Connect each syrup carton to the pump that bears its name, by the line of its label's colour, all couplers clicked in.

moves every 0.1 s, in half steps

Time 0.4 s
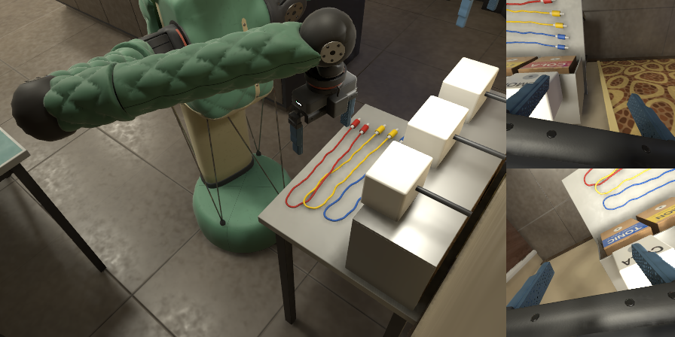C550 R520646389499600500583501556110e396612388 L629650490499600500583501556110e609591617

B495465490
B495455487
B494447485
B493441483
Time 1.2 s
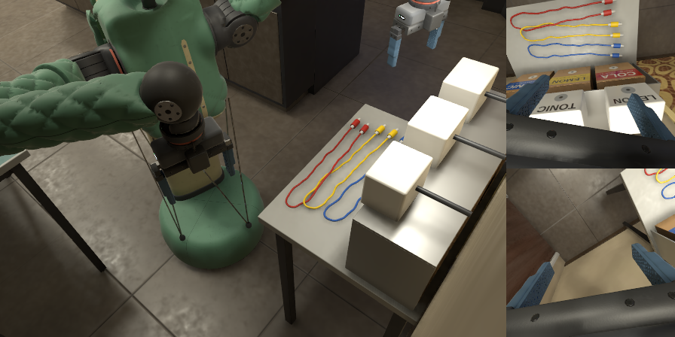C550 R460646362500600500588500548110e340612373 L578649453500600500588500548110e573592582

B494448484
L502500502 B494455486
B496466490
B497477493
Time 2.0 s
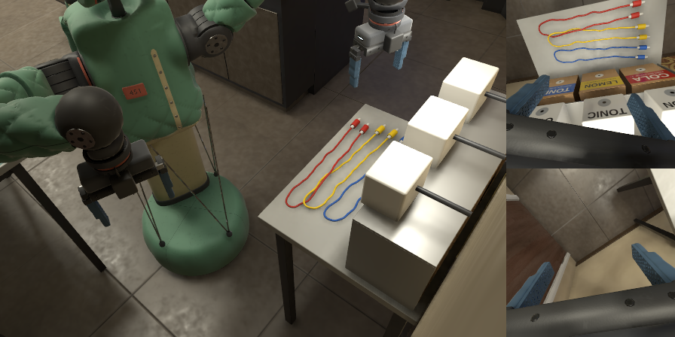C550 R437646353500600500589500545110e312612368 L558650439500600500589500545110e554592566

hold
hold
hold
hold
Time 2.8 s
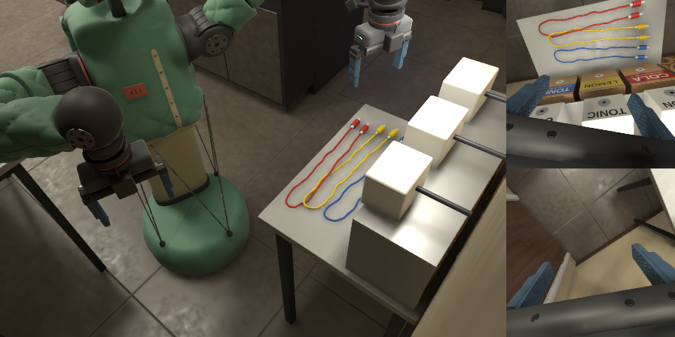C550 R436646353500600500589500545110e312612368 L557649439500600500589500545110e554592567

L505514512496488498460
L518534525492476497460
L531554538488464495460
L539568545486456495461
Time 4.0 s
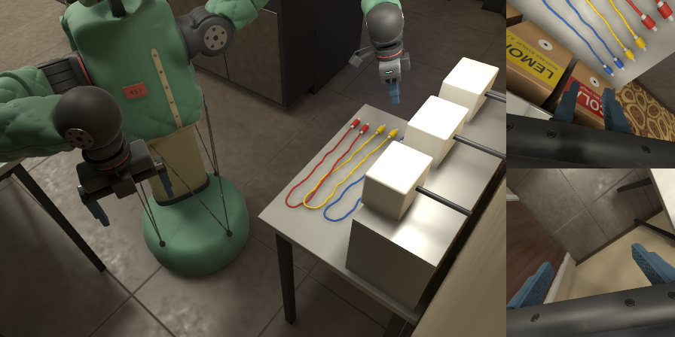C550 R436646353500600500589500545110e312612368 L581690464526595485521509597032e558616596

L538576527495452486500
L537580519495452484500
L535582511497454484500
L534582504497454484500
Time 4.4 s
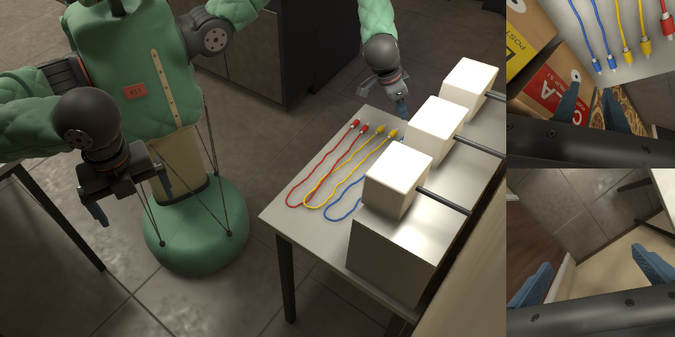C550 R436646353500600500589500545110e312613368 L590708467540591494487512599032e561616591

L530574502499458486500e544548443
L526572502499460486500e546562447
L524564504499464488500e536544442
L520554503501470490500
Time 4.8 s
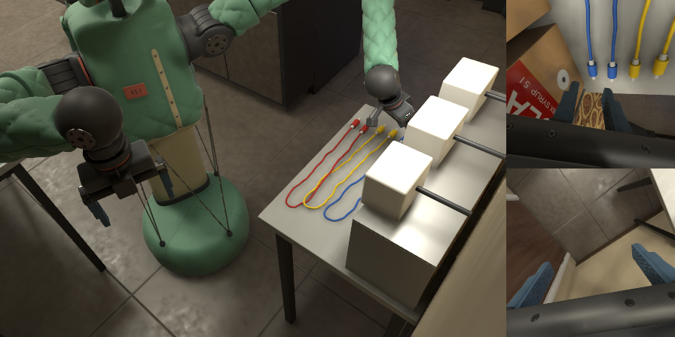C550 R437646353500600500589500545110e312613368 L596724467548587507461514591032e568625582

L514540503501476490500
L508526501500484494500
L504512502500492496500
hold
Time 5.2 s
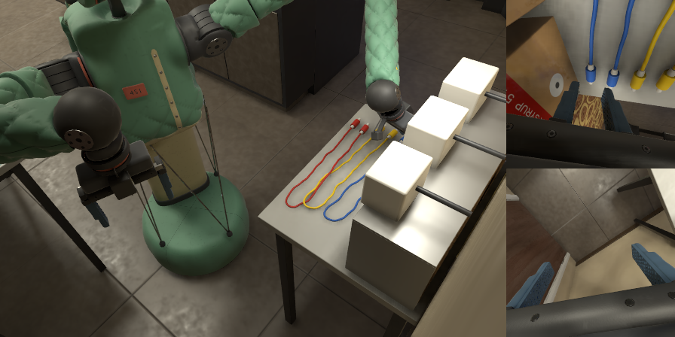C550 R436646353500600500589500545110e312613368 L598730467551585513452515587032e571626574

hold
hold
hold
hold
L498494502
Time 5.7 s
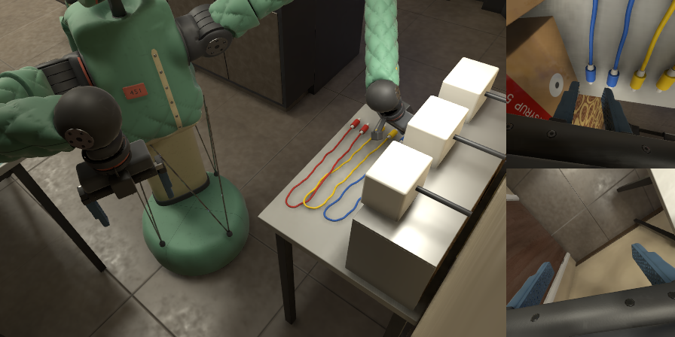C550 R436646353500600500589500545110e312612368 L598730467551585512453516587032e571626574

L496490502
hold
hold
L498496504500498500500
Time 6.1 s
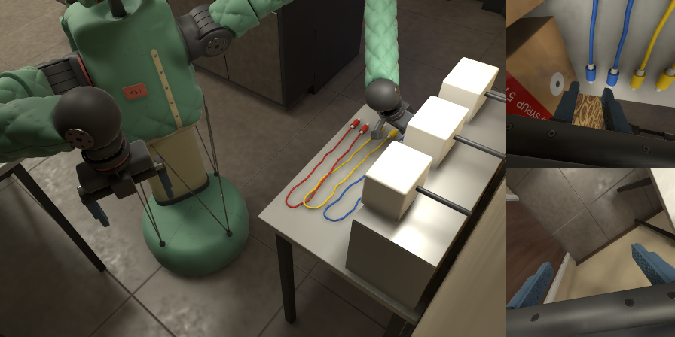C550 R436646353500600500589500545110e312612368 L598729467551585512453516587032e570626574

hold
L500498502
L508508507496498498500
L517520511494496498500
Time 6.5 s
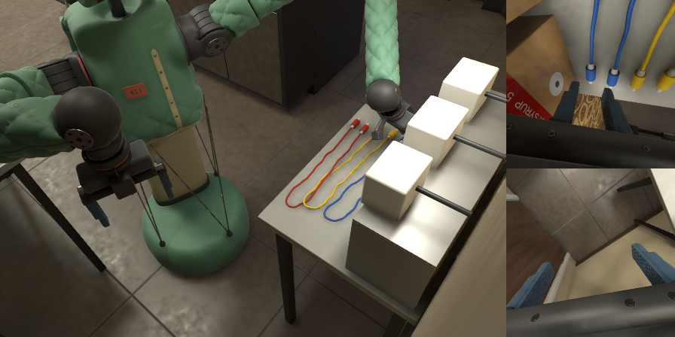C550 R436646353500600500589500545110e312612368 L599730467551585512451517586032e571627575

L527534514494492498500
L531544514492492495500
L525544510494494496500
L518534505
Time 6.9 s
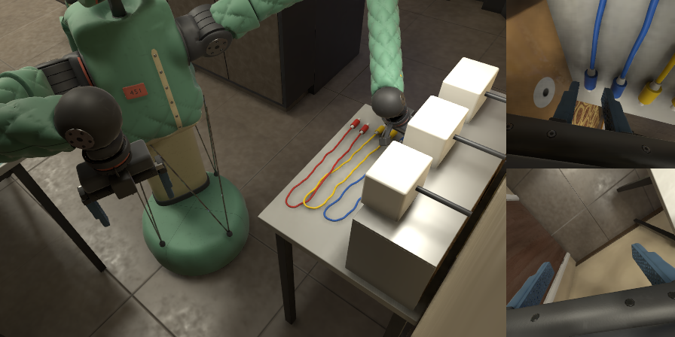C550 R436646353500600500589500545110e312613368 L605739470552585511447521582032e572633576

L510522503498498498500
L502512502
L500504502
hold
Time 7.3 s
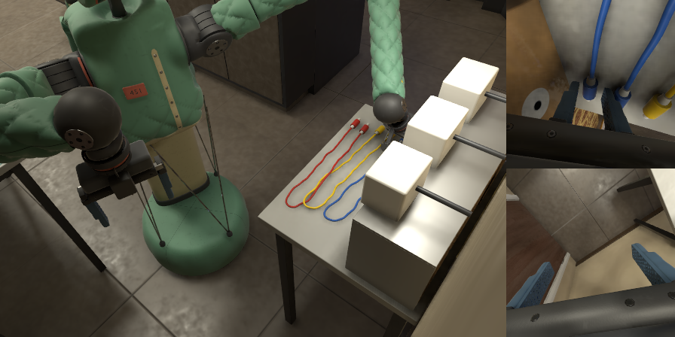C550 R436646353500600500589500545110e312613368 L607744470553584511447522582032e573635575

hold
L498494502500500500467
hold
hold
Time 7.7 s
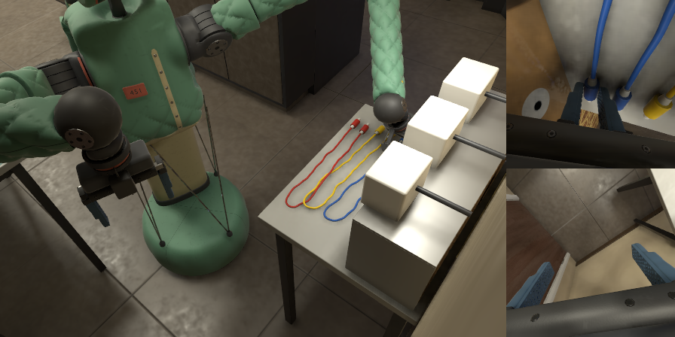C550 R436646353500600500589500545110e312613368 L607744470552584511447522582019e573635575

L498496502
hold
hold
L491472509500508500500e496488506
L483444517502516500500e486476527
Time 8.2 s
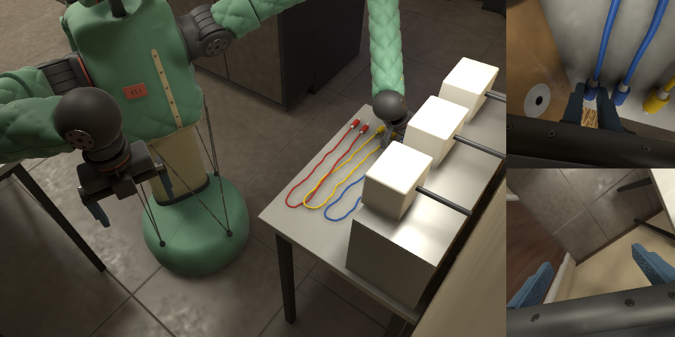C550 R436646353500600500589500545110e312612368 L606740471553584509450522584018e573634577

L479426519504522500500e476448526
L481420517506524502500e472440520
L479416509506528502500e472442522
L468410496506536502500e470444520
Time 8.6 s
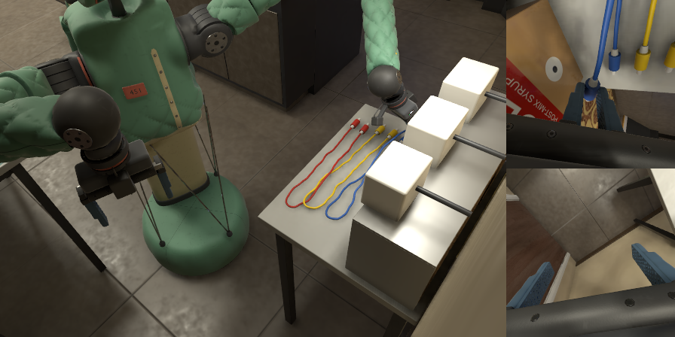C550 R436646353500600500589500545110e312613368 L601724473553585501468519593018e566623585

L453402481508546503500e467440516
L436406465510550503500e474448502
L425416453508548501500e483458489
L416422444508548501500
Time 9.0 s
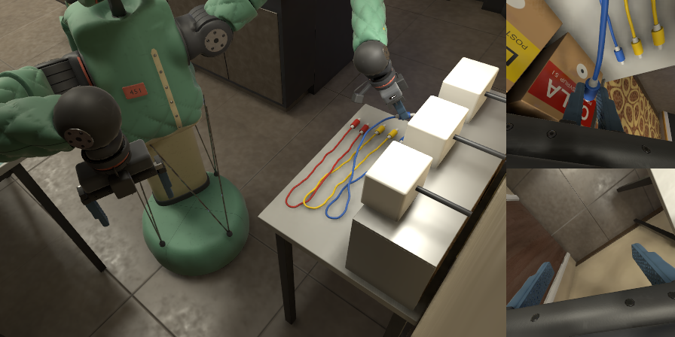C550 R436646353500600500589500545110e312612368 L588705464550586488502512599018e559609588

L416430444508546501500
L416428442508546499500
L416428440508548499500e491462461
L431430431508548499500e493460453
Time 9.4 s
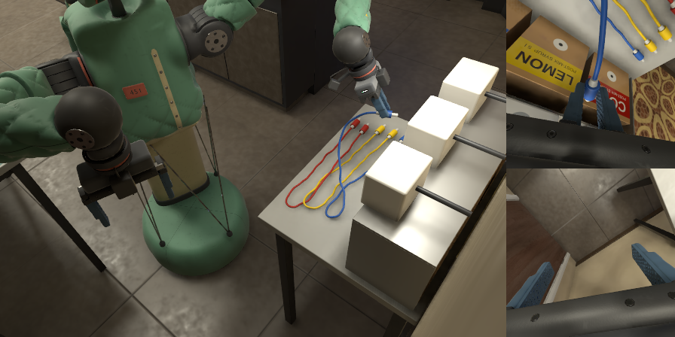C550 R436646353500600500589500545110e312612368 L571690452545586478536505593018e555601584

L449436424506548498500e498466446
L478446422504542498500e504476442
L505462430504534498500
L518476447502524498500
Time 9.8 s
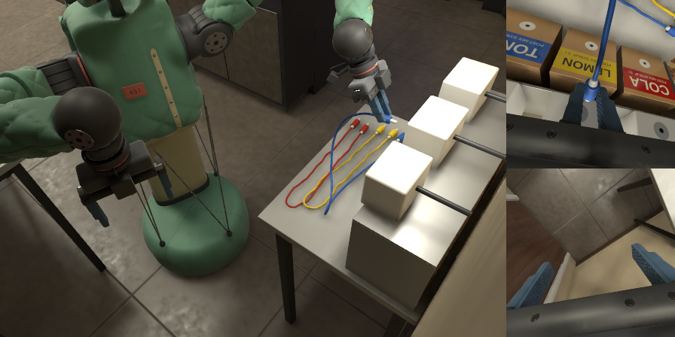C550 R436646353500600500589500545110e312612368 L568681436539587469561500579018e555596575

L517484463500514498500
L509492485
hold
L496496502
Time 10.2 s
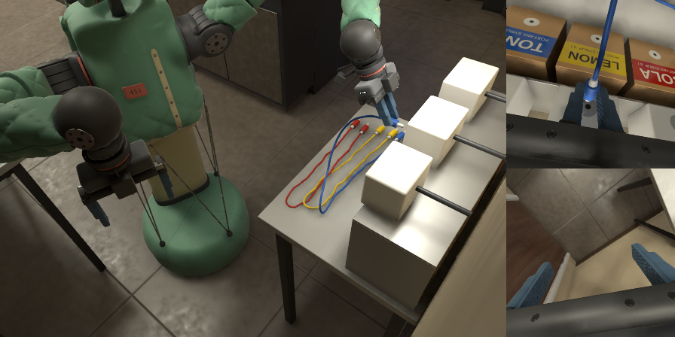C550 R436646353500600500589500545110e312612368 L570680433538587468564500577018e556596572

L496496502500502500500
hold
L498496502500500500500
L498496502
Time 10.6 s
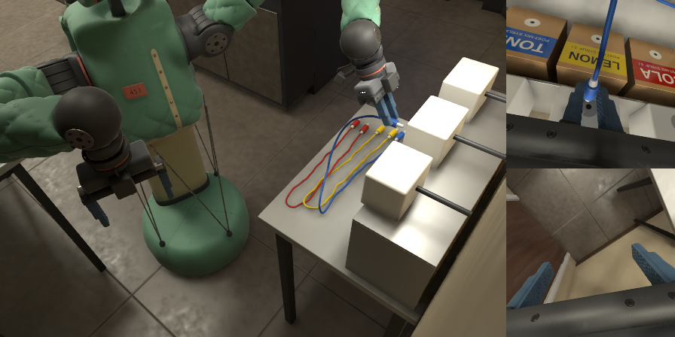C550 R436646353500600500589500545110e312612368 L570680432538587468565500576018e556596572

L502496500
L506494500
L508494501
L508494499
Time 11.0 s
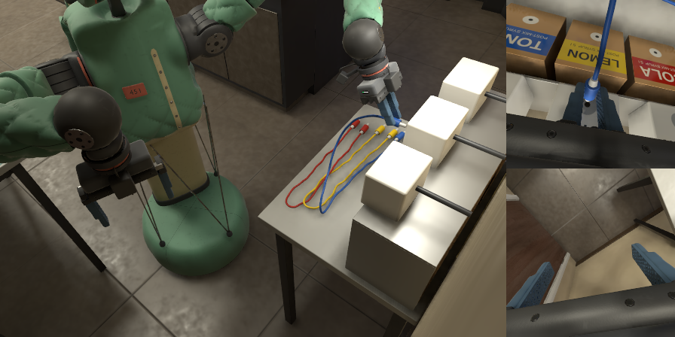C550 R436646353500600500589500545110e312612368 L572680432538587468565500576018e556596572

L508496499
L508496499
L506496496
L506494496
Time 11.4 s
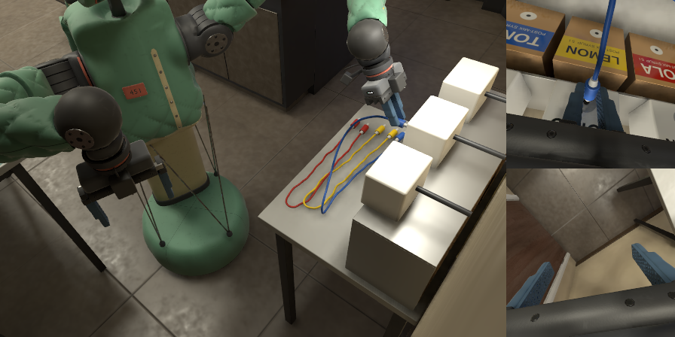C550 R436646353500600500589500545110e312612368 L574680431538587468565500576018e556596572

L506494496
L506496494
L504496494
L504494494
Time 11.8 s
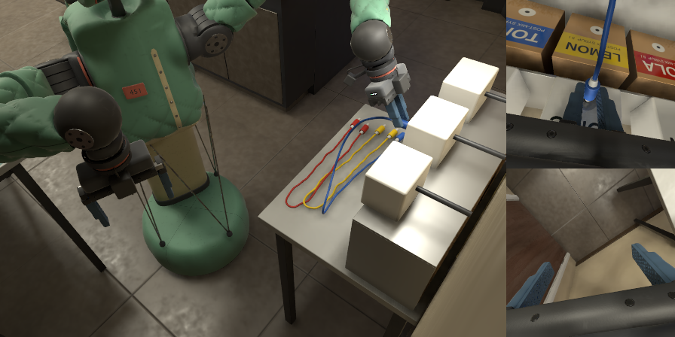C550 R436646353500600500589500545110e312612368 L576680430538587468565500576018e557596570

L506494494
L506496494
L508496495
L508496495
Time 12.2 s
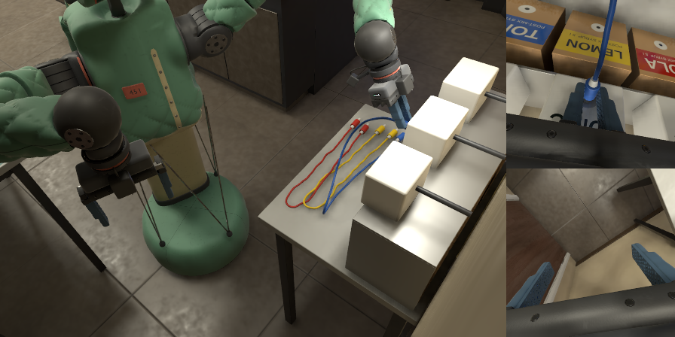C550 R436646353500600500589500545110e312612368 L577679428538587468565500576018e557596569

L509496493
L509496493
L511496491
L513496489
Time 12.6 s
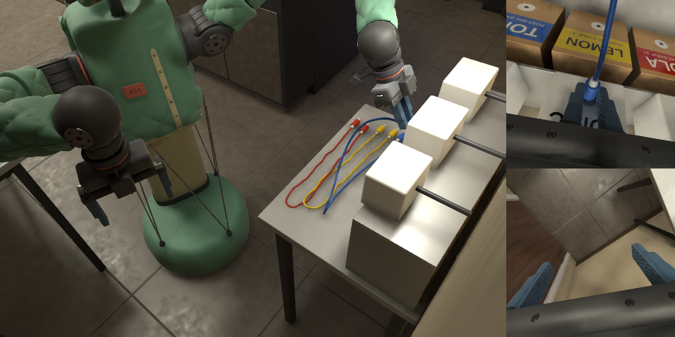C550 R436646353500600500589500545110e312612368 L578679428537587468565500576018e557596567

hold
hold
hold
L500496500
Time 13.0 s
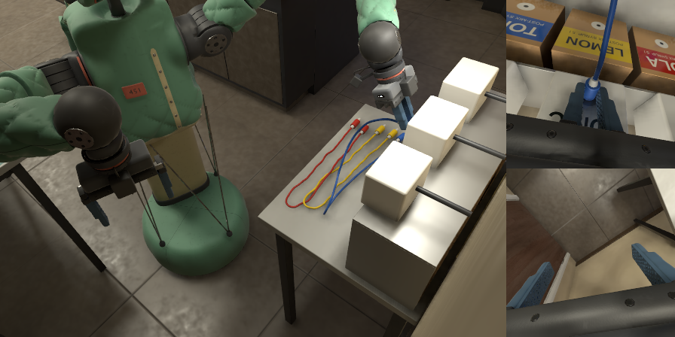C550 R436646353500600500589500545110e313612368 L579679427537587469565500576018e557596567

L496494506
L494494506
hold
hold
